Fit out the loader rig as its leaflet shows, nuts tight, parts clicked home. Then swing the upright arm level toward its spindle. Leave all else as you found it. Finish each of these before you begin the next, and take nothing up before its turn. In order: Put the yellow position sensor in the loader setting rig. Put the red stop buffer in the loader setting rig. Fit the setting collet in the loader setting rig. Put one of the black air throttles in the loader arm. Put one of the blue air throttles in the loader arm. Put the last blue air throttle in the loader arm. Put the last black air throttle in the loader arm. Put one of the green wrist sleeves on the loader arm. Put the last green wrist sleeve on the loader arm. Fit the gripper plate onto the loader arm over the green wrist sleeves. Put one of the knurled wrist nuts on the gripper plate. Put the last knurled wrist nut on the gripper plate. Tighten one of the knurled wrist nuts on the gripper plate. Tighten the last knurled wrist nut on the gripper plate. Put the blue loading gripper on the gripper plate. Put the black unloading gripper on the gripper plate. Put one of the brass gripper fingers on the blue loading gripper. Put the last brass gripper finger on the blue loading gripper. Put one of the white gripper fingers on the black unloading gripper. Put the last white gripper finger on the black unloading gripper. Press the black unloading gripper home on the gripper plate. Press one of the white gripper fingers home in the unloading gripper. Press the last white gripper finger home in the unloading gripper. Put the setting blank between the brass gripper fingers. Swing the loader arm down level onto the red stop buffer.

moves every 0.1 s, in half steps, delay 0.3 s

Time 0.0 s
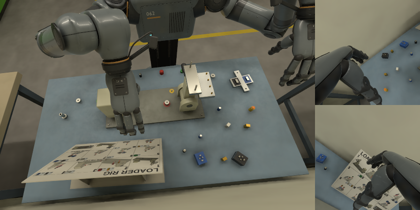C566 R478603290498600501509501400096t517487622i529606624m506607625r482607621e407595353 L592604325501600501490499599096t517513622i529394623m506393625r482393621e624626395

hold
B495500500
B482500500
B466500500
B455500500
B453500500
B459500500
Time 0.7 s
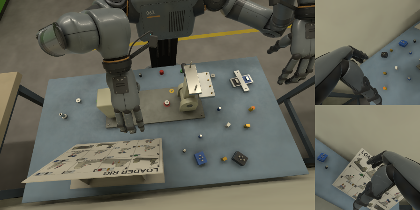C566 R478604296498600502509502400096t517487622i529606623m506607625r482607621e406595360 L591605331501600502490498599096t517513622i529394623m506393625r482393621e623626403

B472500500
hold
hold
hold
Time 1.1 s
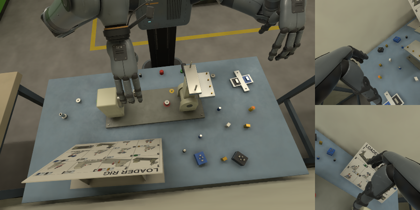C566 R476603316498600500509500400096t517487622i529606623m506607625r482607621e405595378 L590603351501600500490500599096t517513622i529394623m506393625r482393621e621626420

hold
hold
hold
hold
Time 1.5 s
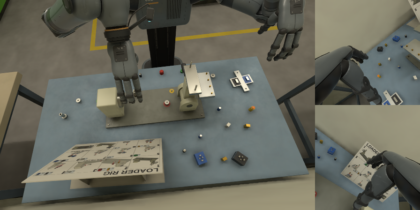C566 R476604314498600501509501400096t517487622i529606623m506607625r482607621e405595378 L590604350501600501490499599096t517513622i529394623m506393625r482393621e621626420

hold
hold
hold
R499498502 L499498502
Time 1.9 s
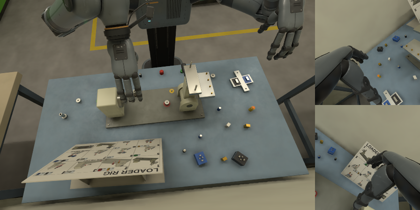C566 R476603315498600501509501400096t517487622i529606623m506607625r482607621e405595378 L590604350501600501490499599096t517513622i529394623m506393625r482393621e621626420

R500488500e500488500 L500488500e500488500
R500472500e500472500 L500472500e500472500
R500458500e500460500 L500458500e500458500
R499448502e503454499 L499448502e499452497
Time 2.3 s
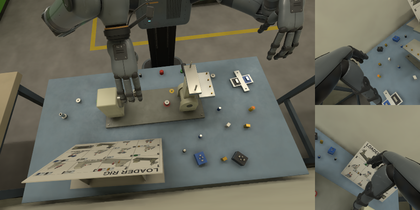C566 R476602315498600501509501400096t517487622i529606623m506607625r482607621e405594378 L590603350501600501490499599096t517513622i529394623m506393625r482393621e621625420

R500448500e503452499 L499448502e500450496
R500458500e500458500 L500458500e500458500
R500462500e500460500 L500464500e499462502
R502470501e497464501 L500470500e500468504
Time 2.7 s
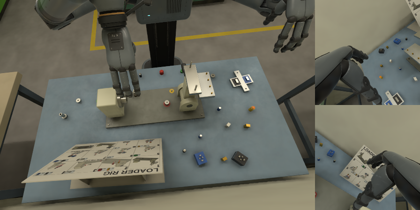C566 R476592315498600501509501400096t517487622i529606623m506607625r482607621e405585378 L589592350501600501490499599096t517513622i529394623m506393625r482393621e621615419

R502486501 L500484500
L500496500
R498500499
hold
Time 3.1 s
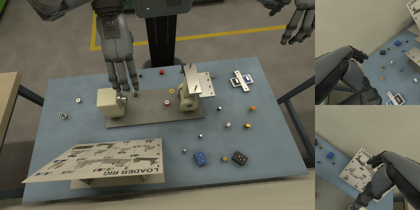C566 R476586315498600501509501400096t517487622i529606623m506607625r482607621e405578378 L590586350501600501490499599096t517513622i529394623m506393625r482393621e621609420

hold
hold
Lm500505500r500501500
Lm500529496r502518501
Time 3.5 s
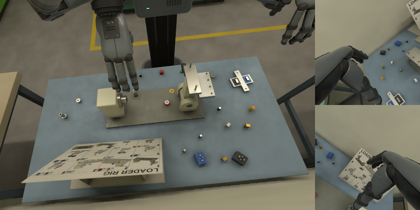C566 R476586315498600501509501400096t517487622i529606623m506607625r482607621e405578378 L590587350501600501490499599096t517513622i529394623m506393625r482393621e621609420

Lm500553478r504547491
Li500501500m500552461r505562462
Lm500531457r503544447
hold
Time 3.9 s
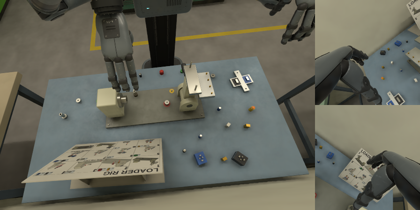C566 R476586315498600501509501400096t517487622i529606623m506607625r482607621e405578378 L590587350501600501490499599092t517513622i529394623m506413623r483405622e621609420

Lm500501490
Lm500501497r500500495
hold
Rr500499500
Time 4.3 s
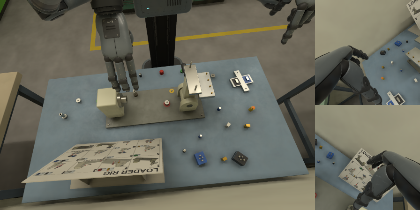C566 R476586315498600501509501400096t517487622i529606623m506607625r482607621e405578378 L590587350501600501490499599071t517513622i529395624m506456577r487460569e621609420

Rr502482501 Lm500500499
Rr504452490
Rr505439462
Rr503457451
Rr501483463
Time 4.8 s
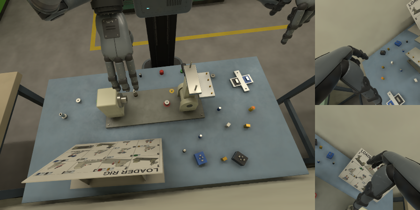C566 R476586315498600501509501400096t517487622i529606623m506607625r483594622e405578378 L590587350501600501490499599071t517513622i529395624m506456575r487460567e621609420

Rr500497481
Rr500500492
L500500500t500498501i499506502
Rr500500498 L502510497499500497500t500493502i499513502e507494516
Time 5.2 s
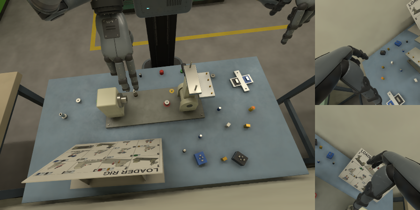C566 R476586315498600501509501400096t517487622i529606623m506607625r487540573e405578378 L590587350501600501490499599071t517513622i529395624m506456575r487460567e621609420

L503524490500502493500t500489502i499515501e515486534
L507546483501504487500t500489501i499511500e520480549
L511566476500504479500t500488500i499509499e521474556
L514580471500506477500t500490500i499511500e517476554
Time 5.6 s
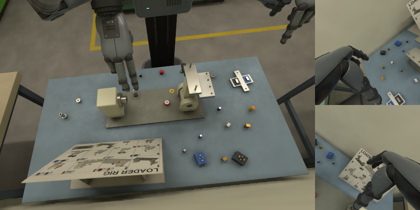C566 R476586315498600501509501400096t517487622i529606623m506607625r487540567e405578378 L590588349502600501490500600062t517509623i528405626m506456575r487460567e623608423

L515586467499506474500t500489500i499511500
L515590467499506474500t500489500i500505500
L515590467499508474500t500491500i500505500e499522506
L516590468499508474500t500497500i500501500
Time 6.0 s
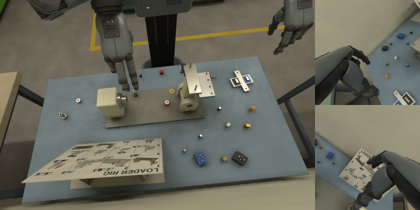C566 R476586315498600501509501400096t517487622i529606623m506607625r487540567e405577378 L593603344518598501494500600040t517494624i527419625m506456575r487460567e626603433

L516588468500506472500t500497500i499510499m500500499r500500499
L516590468500506472500t500502500i500502500m500499500
L515590467499506474500t500496500m500500501
L515594467499508474500m500500501
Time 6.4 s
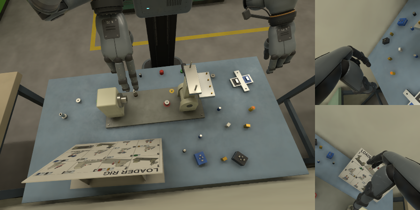C566 R476586315498600501509501400096t517487622i529606623m506607625r487540567e405578378 L597622337537593500499501600028t517485624i526424625m506456575r487460567e626607433

L515592467499508474500
L514588469498506476500
L513582470498504480500
L511572476498504487500
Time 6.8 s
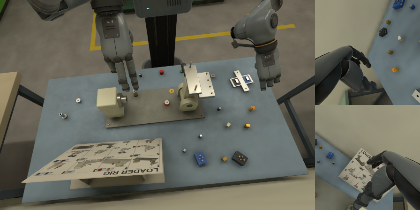C566 R476586315498600501509501400096t517487622i529606623m506607625r487540567e405578378 L601639330552585498503500600025t517483624i526427625m506456575r487460566e625612431

L510562483
L510552487499500497500
L509544489
L505532491
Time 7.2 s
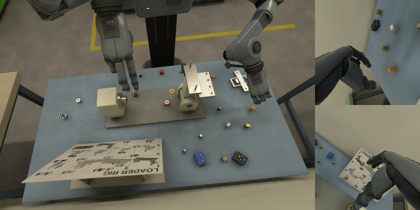C566 R476586315498600501509501400096t517487622i529606623m506607625r487540567e405578378 L604658324564576496507500600023t517481624i526426625m506456575r487460566e621621428

L503520495
L501508498
hold
hold
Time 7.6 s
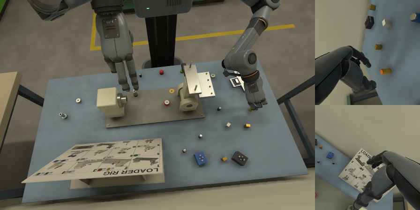C566 R476586315498600501509501400096t517487622i529606623m506607625r487540567e405578378 L606666321565576496507500600023t517481624i526426625m506456575r487460566e619624427

L500500500
hold
L501504498497498501500
L503508499493494500500
L505514499489486498500
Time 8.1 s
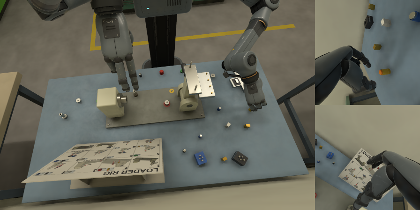C566 R476586315498600501509501400096t517487622i529606623m506607625r487540567e405578378 L606667321565576496507500600023t517481624i526426625m506456575r487460566e619624427

L505522499485480498500
L505526499482478499500
L507526500481478496500
L505526499486484496500
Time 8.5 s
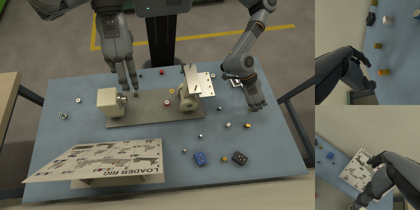C566 R476586315498600501509501400096t517487622i529606623m506607625r487540567e405578378 L607670321566575496497508600023t517481624i526426625m506456575r487460566e617628427

L503528499491490499500
L501528498
L500524500
L500518500e497500498
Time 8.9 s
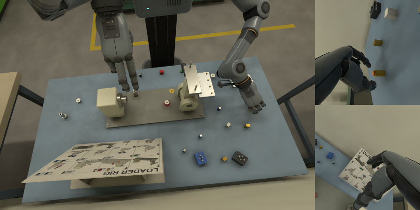C566 R476586315498600501509501400096t517487622i529606623m506607625r487540567e405578378 L608675321567574496486518597023t517481624i526426625m506456575r487460566e614633427

L500510500
L500504500
hold
hold
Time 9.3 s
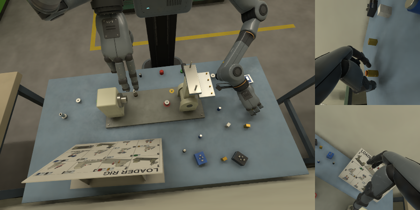C566 R476586315498600501509501400096t517487622i529606623m506607625r487540567e405577378 L608680320567574496485519597023t517481624i526426625m506456575r487460566e612635426

hold
Lt500494500i500505500
hold
Lt500494500i500506500
Lt500495500i500506500
Lt500495500i500506500
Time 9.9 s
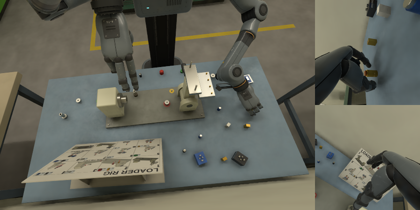C566 R476586315498600501509501400096t517487622i529606623m506607625r487540567e405578378 L608680321567574496485519597019t517478624i526429625m506456575r487460566e612635427

Lt500495500i500506500
Lt500495500i500506500
Lt500494500i500506500
Lt500498499i500502499
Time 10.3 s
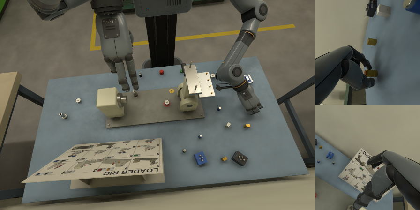C566 R476586315498600501509501400096t517487622i529606623m506607625r487540567e405578378 L608680321567574496485519597009t517472624i525436625m506456575r487460566e612635427

Lt500492497i499508497m500500498
Lt502485495i499515494m500500497r500500497
Lt502480493i498519492m500500497
Lt503481494m500500497r500500497
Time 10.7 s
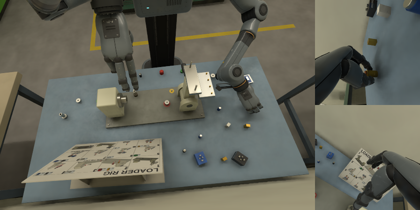C566 R476586315498600501509501400096t517487622i529606623m506607625r487540567e405578378 L608680321567574496485519597005t517469624i525439625m506456575r487460566e613635427

Lt504481494m500500497r500500497
Li498519492m500500497r500500497
Lt506482494m500500497r500500497
hold
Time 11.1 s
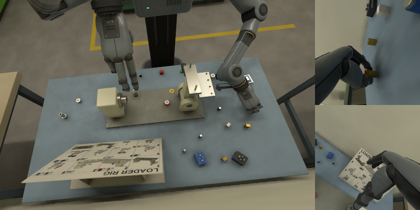C566 R476586315498600501509501400096t517487622i529606623m506607625r487540567e405578378 L608680321567574496485519597002t514467623i525441625m506456571r487460563e613635427

L500496500m500500497r500499497
L500490500
L499478502m500500497
L497466505m500500497r500499499
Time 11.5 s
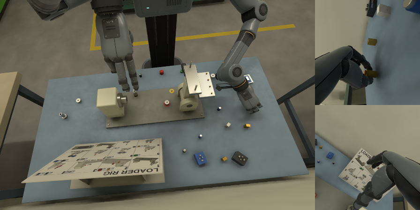C566 R476586315498600501509501400096t517487622i529606623m506607625r487540567e405578378 L608680321567574496485519597002t515467623i525441625m506456568r487460560e613635427

L489458515498498499500
L476458530496498500500
L464464546493500500500
L453472561488500500500e514496536
